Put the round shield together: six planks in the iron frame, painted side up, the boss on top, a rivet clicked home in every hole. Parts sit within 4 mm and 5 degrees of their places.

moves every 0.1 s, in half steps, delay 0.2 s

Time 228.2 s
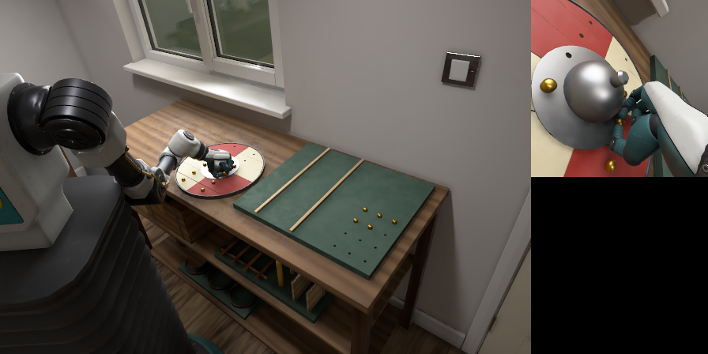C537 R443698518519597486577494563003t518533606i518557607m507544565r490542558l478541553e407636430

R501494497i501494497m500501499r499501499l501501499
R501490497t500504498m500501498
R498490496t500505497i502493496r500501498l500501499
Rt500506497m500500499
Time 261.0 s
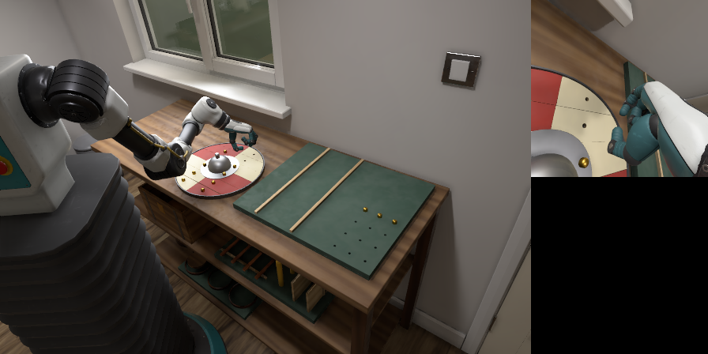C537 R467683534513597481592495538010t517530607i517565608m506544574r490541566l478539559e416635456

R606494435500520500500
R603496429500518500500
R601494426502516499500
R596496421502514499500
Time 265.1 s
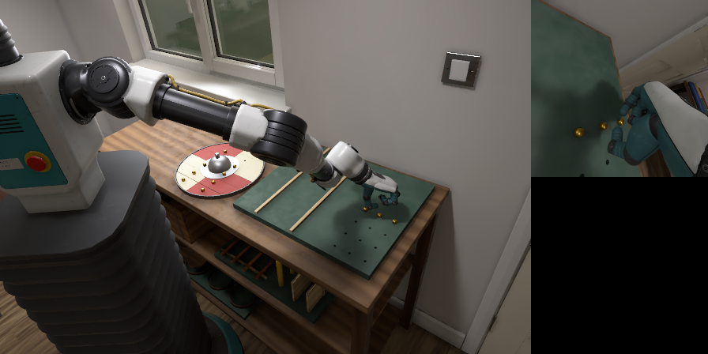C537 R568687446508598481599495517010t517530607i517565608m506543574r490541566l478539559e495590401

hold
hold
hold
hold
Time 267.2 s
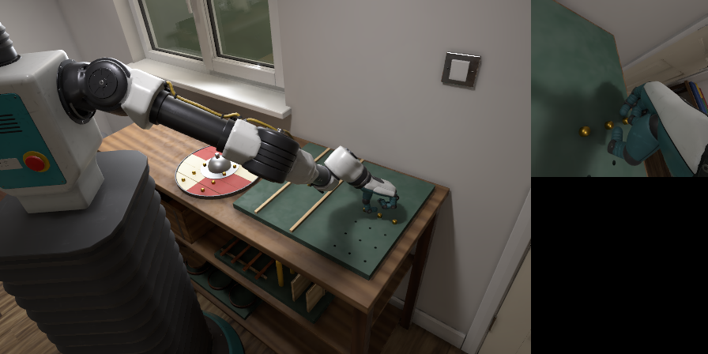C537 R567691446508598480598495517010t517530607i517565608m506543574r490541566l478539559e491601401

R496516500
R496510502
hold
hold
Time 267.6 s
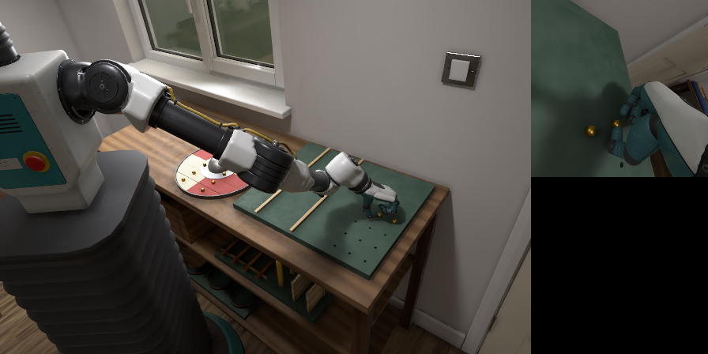C537 R568695446508598481598495517010t517530607i517565608m506543574r490541566l478539559e488608402

hold
Rt501505500i501495500
hold
Rt500504500i500495500
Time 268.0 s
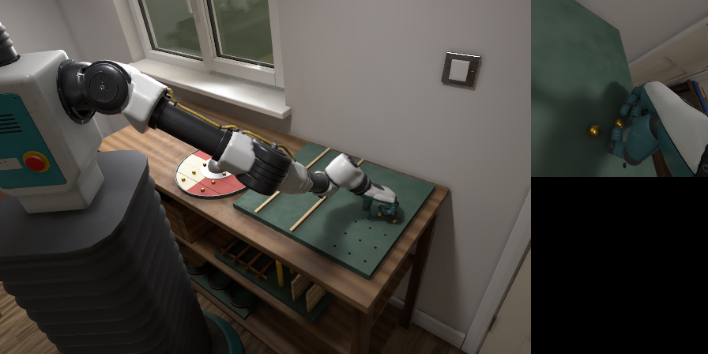C537 R568697446508598481598495517009t517530607i517565608m506543574r490541566l478539559e487609403

Rt500497500i501495500
Ri501495500
Ri500497500
Rt500503498i500499498r500500499
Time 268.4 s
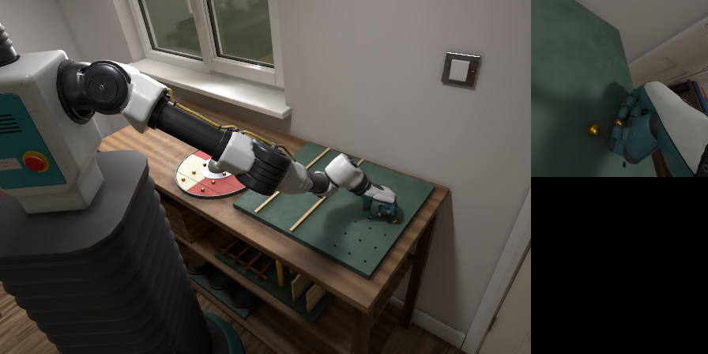C537 R568697446508598481598495517005t518531607i519558608m506543574r490541566l478539559e487609403

Rt500506497i500497497m500500497r500500497l501500498
Rt501508497i501495496
Rt500505498i501494497m500500497r500500497l501500497
Rt500506498i501493497m500500497r500500497
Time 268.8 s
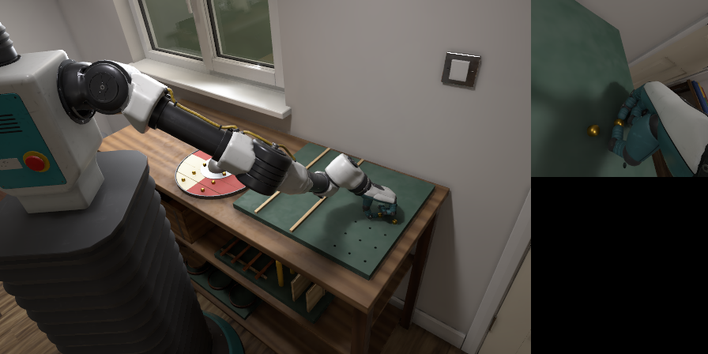C537 R568697446508598481598495517003t518532606i519557607m506544572r490541564l479539558e487609403

Rm500500497r500500497l501500498
Rm500500497r500500497l500500498
Rm500500497r500500497l500500498
hold
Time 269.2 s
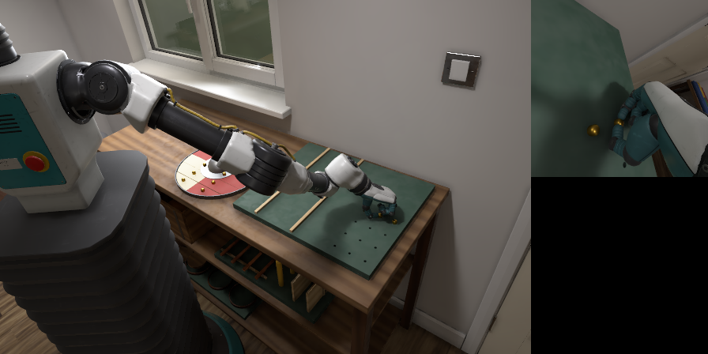C537 R568697446508598481598495517002t518533607i518557608m506544569r490540561l479540555e487609403

Rm500500497r500501497l500501498
R498488501
R498482501
R498472501m500501498r499501499l500501499
R496464502
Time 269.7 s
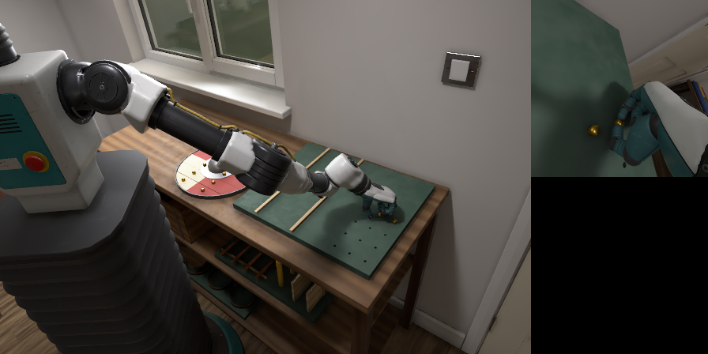C537 R568696446508598481598495517002t518533607i518557608m506544565r490541557l479540552e487609403

R484458513500494500500
R469458528500490500500r500502499
R450464547500482500500
R435470564500478500500
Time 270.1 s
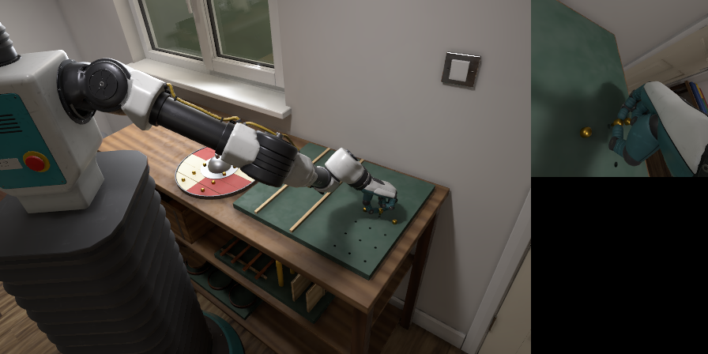C537 R567691446509598481598495518003t517533607i518557608m506545563r490542556l478541551e491601400

R422480575498472501500
R415486584498470501500
R413490587500468500500
R411492588500468500500
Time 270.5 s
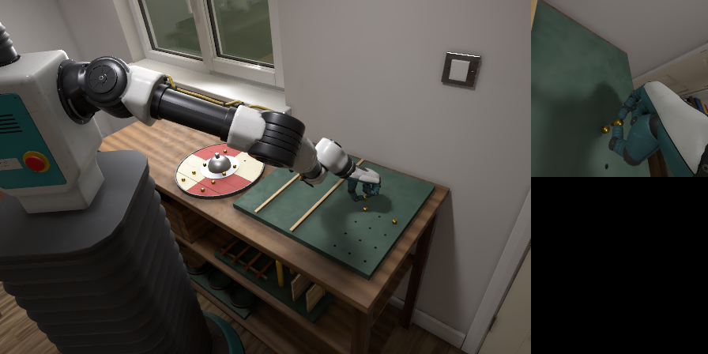C537 R558686456511598482596494529003t517533607i518557608m506545563r490543556l478541551e495591401

R411496588501466502500
R411496588501466502500
R411498588500466500500
R413498587500468500500
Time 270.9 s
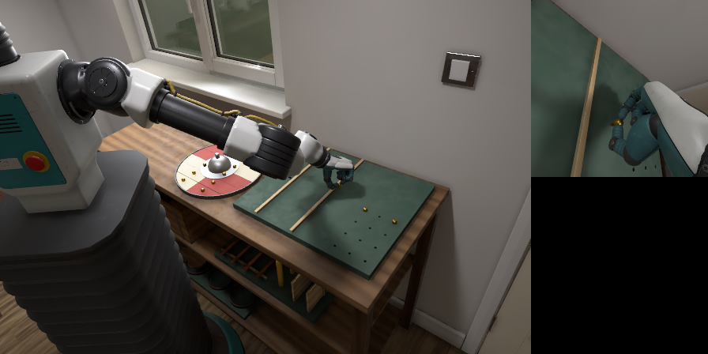C537 R540685474515598485586495551003t517533607i518557608m506545563r490543556l478541551e492600400

R413498587500468500500
R413496587500468500500
R411498588500468500500
R411498588500468500500
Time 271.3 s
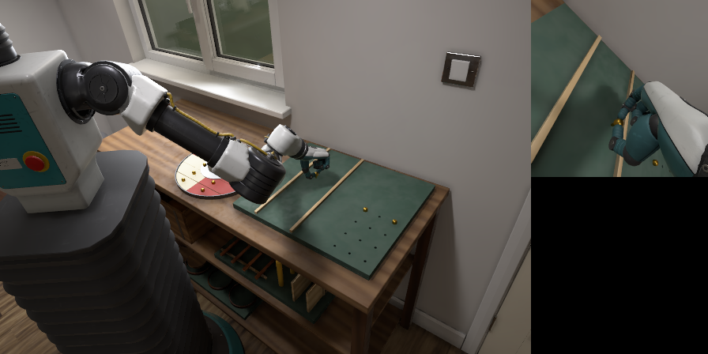C537 R523685491518598488573495568003t517533607i518557608m506545563r490543556l478541551e482616403

R413498587500468500500
R414496589502466499500
R413498587503466501500
R415498586500468500500
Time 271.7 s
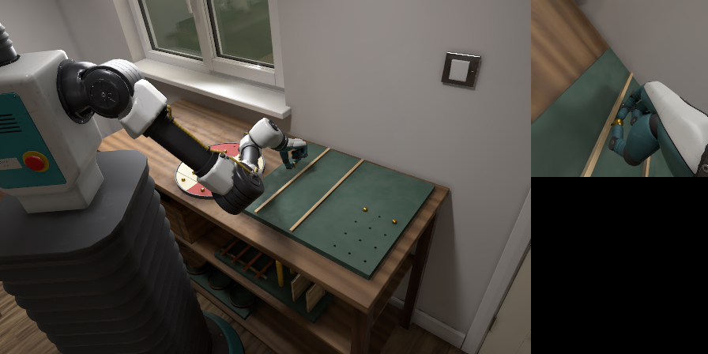C537 R507685508520598492557495582003t517533607i518557608m506545563r490543556l478541551e468630413

R415498586500468500500
R413496587500468500500
R413496587501466502500
R413496587500466500500
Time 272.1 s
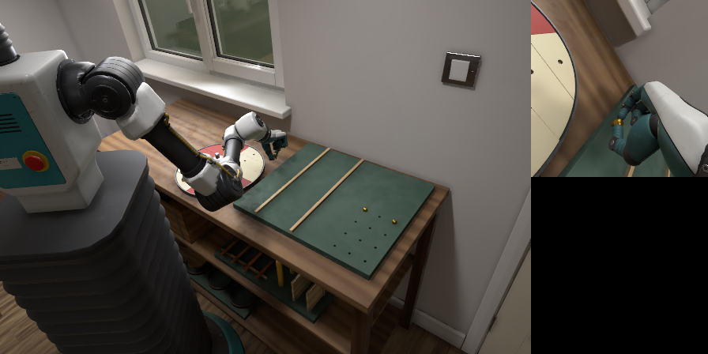C537 R490685525522598497537495593003t517533607i518557608m506545563r490543556l478541551e455638426

R413496587502466499500
R412498586502468499500
R414502585501468502500
R414506585501468502500
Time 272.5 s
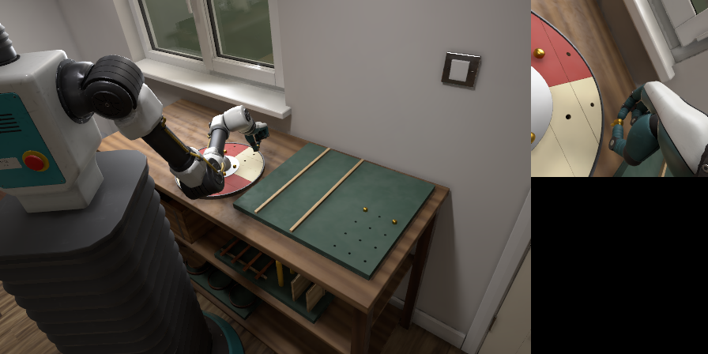C537 R476685540522598501518495598003t517533607i518557608m506545563r490543556l478541551e442640440

R420512579500470500500
R428516570502474499500
R443522555502478499500
R457522539503484501500
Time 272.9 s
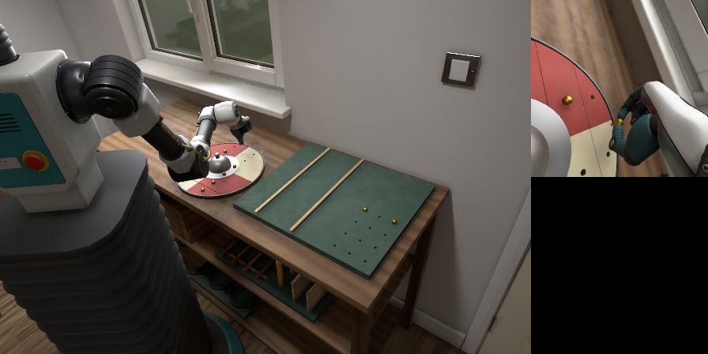C537 R457687559520598506495495600003t517533607i518557608m506545563r490543556l478541551e431636455

R476514519
hold
R497496499500500500500
hold
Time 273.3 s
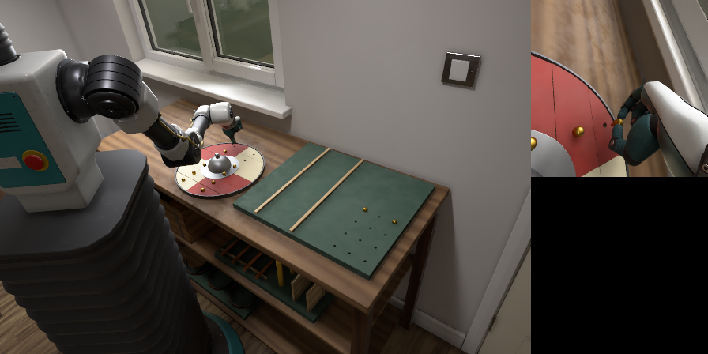C537 R449692568520598509483495598003t517533607i518557608m506545563r490543556l478541551e426632464

hold
R499506498504500500500
R501514497507498501500
R500520496
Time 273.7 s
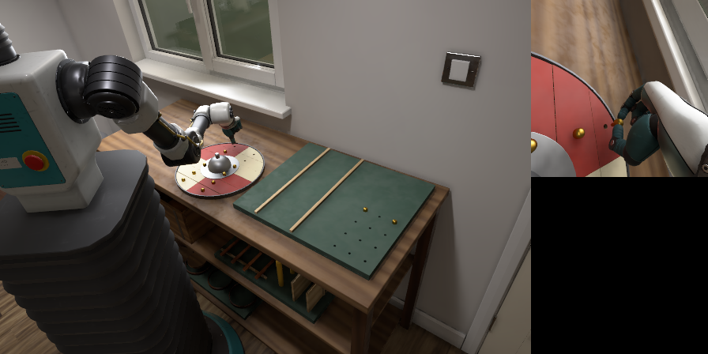C537 R449692568520598509483495598003t517533607i518557608m506545563r490543556l478541551e426631465

R499514498
R497510499
R497510499
R498510496
